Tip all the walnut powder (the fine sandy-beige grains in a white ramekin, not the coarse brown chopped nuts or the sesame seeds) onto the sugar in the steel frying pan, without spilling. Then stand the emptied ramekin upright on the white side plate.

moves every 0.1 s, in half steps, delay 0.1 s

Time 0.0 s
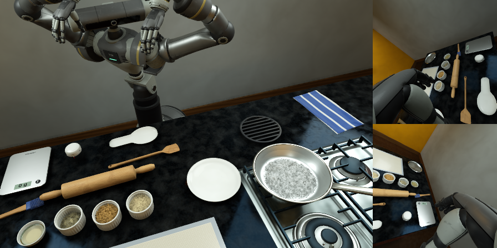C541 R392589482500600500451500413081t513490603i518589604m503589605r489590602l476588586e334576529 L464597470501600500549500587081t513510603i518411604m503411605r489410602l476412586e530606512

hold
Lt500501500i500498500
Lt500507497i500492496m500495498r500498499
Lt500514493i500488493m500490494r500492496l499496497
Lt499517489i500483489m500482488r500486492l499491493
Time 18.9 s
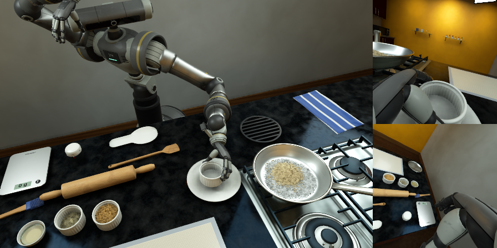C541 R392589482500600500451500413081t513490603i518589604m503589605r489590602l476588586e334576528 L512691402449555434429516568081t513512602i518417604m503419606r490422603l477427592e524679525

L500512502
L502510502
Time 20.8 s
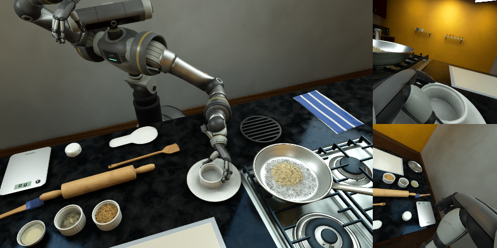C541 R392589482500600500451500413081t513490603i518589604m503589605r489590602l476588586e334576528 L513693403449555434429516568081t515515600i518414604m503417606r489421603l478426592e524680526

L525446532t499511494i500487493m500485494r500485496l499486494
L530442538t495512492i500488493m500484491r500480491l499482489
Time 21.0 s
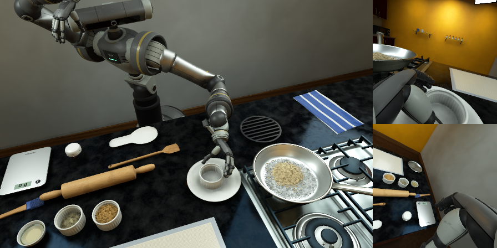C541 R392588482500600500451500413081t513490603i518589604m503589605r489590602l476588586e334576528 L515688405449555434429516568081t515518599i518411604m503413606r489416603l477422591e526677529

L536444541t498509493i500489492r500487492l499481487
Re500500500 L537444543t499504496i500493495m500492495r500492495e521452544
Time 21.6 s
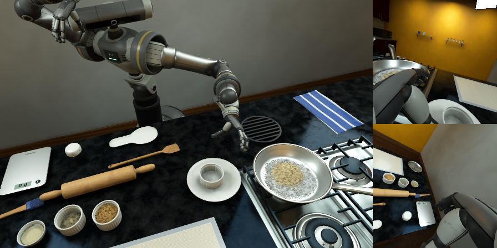C541 R393588482500600500451500413081t513490603i518589604m503589605r489590602l476588586e334576528 L526671418449555434429516568081t513529591i518396594m503395596r489395593l476401577e531664541

Lt500498502
hold
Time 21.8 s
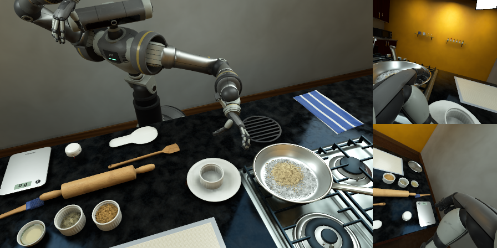C541 R392589482500600500451500413081t513490603i518589604m503589605r489590602l476588586e334576528 L527670419449555434429516568081t513528592i518396594m503395596r489395593l476400576e531663542

hold
hold
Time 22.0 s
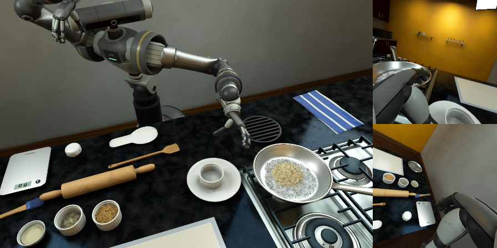C541 R392589482500600500451500413081t513490603i518589604m503589605r489590602l476588586e334576528 L527669419449555434429516568081t513527593i518396594m503395596r489394592l476399575e531663542

hold
hold
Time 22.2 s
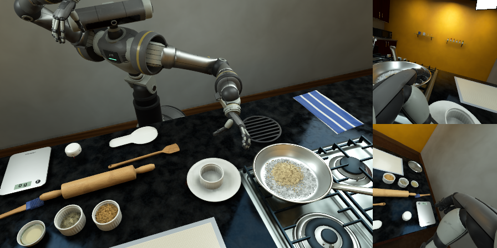C541 R392589482500600500451500413081t513490603i518589604m503589605r489590602l476588586e334576528 L527669419449555434429516568081t513526594i518396594m503395596r489394592l475399574e531663542

hold
hold
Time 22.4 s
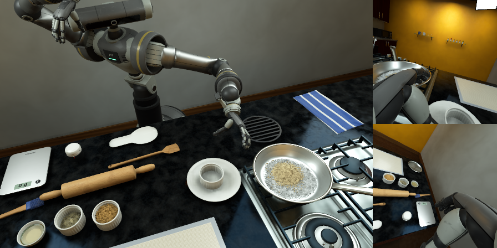C541 R392589482500600500451500413081t513490603i518589604m503589605r489590602l476588586e334576528 L527669419449555434429516568081t513526594i518396594m503395596r489394592l475399574e531663542

hold
hold
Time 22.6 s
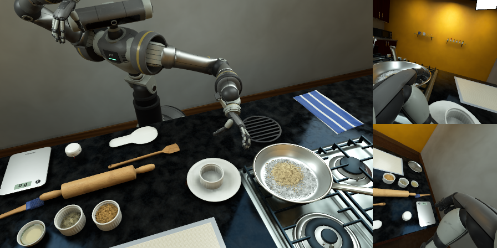C541 R392589482500600500451500413081t513490603i518589604m503589605r489590602l476588586e334576528 L527669419449555434429516568081t513526594i518396594m503395596r489394592l475399574e531663542

done
